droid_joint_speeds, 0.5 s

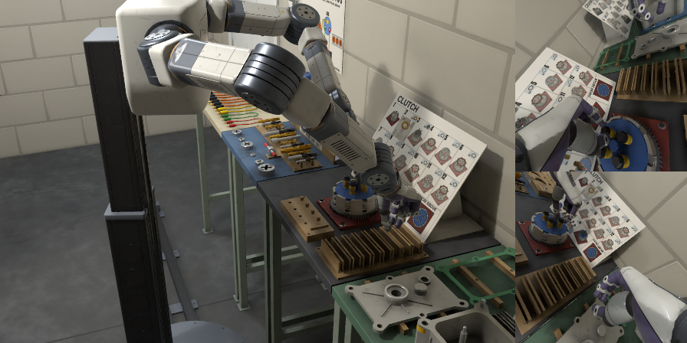R joints 104 51 -145 90 -38 13 130, 566 -297 1022, 0 0 -100, 71 70 0, 10, tips 15 34 124, 23 59 125, 6 59 126, -10 40 66, -21 39 59. L joints 80 21 -116 93 36 -44 75, 552 6 980, 0 2 -100, -88 47 1, 3, tips 15 -34 124, 16 -60 126, 6 -44 65, -9 -41 57, -22 -41 53. Torso joints 899. Base. Camera 291 -1412 1746, -2 89 -46, 100 1 -2

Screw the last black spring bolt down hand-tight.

[0.00, 0.00, 0.00, 0.00, 0.00, 0.00, 0.00, 0.90, 0.000, 0.000, 0.000, 0.000, 0.000, 0.000, 0.000, 0.000, 0.000, 0.000, 0.000, 0.000, 0.000, 0.000, 0.000, -0.28, -0.32, 0.34, -0.18, -0.03, -1.26, 1.20, 0.88, 0.000, 0.008, 0.000, -0.001, -0.009, 0.000, 0.000, 0.001, 0.012, -0.002, 0.000, 0.016, 0.000, 0.002, 0.008, 0.000, 0.000, 0.000, 0.000]
